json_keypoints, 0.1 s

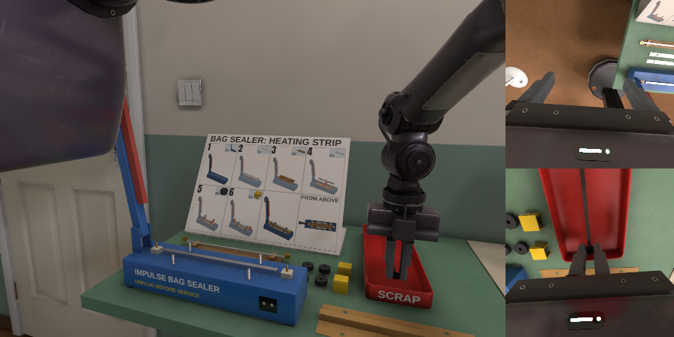R 462 -412 50, 0 0 -100, 4 -100 0, 12. L 494 288 347, 0 0 -100, 0 -100 0, 110. Base. Camera -130 -349 341, 92 33 -18, 34 -94 0
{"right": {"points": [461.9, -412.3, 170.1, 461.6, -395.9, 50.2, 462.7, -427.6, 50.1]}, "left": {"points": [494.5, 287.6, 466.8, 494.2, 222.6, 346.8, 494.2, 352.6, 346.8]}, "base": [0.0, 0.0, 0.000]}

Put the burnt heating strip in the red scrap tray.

{"right": {"points": [460.8, -412.2, 167.1, 460.7, -401.4, 47.2, 461.5, -421.8, 47.1]}, "left": {"points": [494.2, 287.6, 466.9, 494.1, 222.6, 346.9, 494.1, 352.6, 346.9]}, "base": [0.2, -0.1, 0.000]}
